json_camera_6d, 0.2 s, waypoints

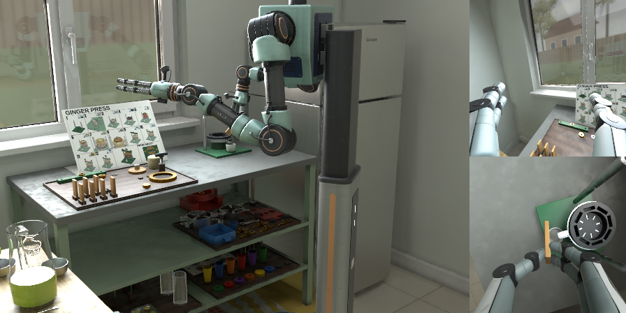R 6 -161 2500, -18 96 22, -41 -28 87, 2, tips 0 -10 145, 12 10 146, -12 9 147. L -342 -240 1811, -91 -18 38, 40 -7 91, 126, tips 0 75 145, 12 -74 147, -12 -74 147. Base. Camera 650, -1 -97 -26
{"right": {"position": [0.006, -0.161, 2.500], "rotation": [-0.893, -0.068, -0.444, -0.411, -0.279, 0.868], "gripper": 0.002, "thumb": [0.000, -0.010, 0.145], "index": [0.012, 0.010, 0.146], "middle": [-0.012, 0.009, 0.147]}, "left": {"position": [-0.342, -0.240, 1.811], "rotation": [0.138, -0.982, -0.132, 0.401, -0.066, 0.913], "gripper": 0.126, "thumb": [0.000, 0.075, 0.145], "index": [0.012, -0.074, 0.147], "middle": [-0.012, -0.074, 0.147]}, "base": [0.000, 0.000, 0.000]}

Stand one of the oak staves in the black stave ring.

{"right": {"position": [-0.004, -0.171, 2.520], "rotation": [-0.699, 0.067, -0.712, -0.678, -0.378, 0.630], "gripper": 0.000, "thumb": [0.000, 0.010, 0.134], "index": [0.012, -0.004, 0.139], "middle": [-0.012, -0.008, 0.139]}, "left": {"position": [-0.342, -0.240, 1.811], "rotation": [0.137, -0.982, -0.132, 0.402, -0.067, 0.913], "gripper": 0.126, "thumb": [0.000, 0.075, 0.145], "index": [0.012, -0.074, 0.147], "middle": [-0.012, -0.074, 0.147]}, "base": [0.000, 0.000, 0.000]}
